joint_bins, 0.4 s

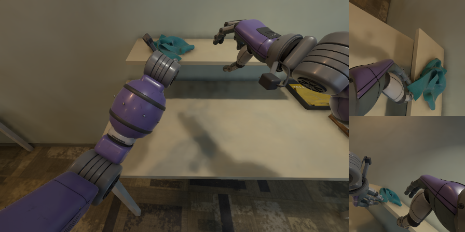R joints 83 61 -46 128 30 -44 51, 567 -132 1132, 65 30 -70, 63 29 72, 60, tips 15 10 124, 23 84 125, 6 85 125, -10 40 66. L joints 71 0 -31 92 -6 -78 162, 699 6 1038, 87 -49 -7, -26 -58 77, 18, tips 15 -31 124, 24 -64 125, 6 -64 125, -10 -40 66. Torso joints 413. Base. Head 0 46. Camera 174 0 1294, 70 0 -72, 0 -100 0

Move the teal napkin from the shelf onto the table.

128 128 128 128 128 128 128 160 128 128 128 128 128 128 128 128 128 128 128 128 128 130 130 128 130 130 126 14 128 125 128 128 133 128 128 133 128 128 128 128 128 128 128 128 128 128
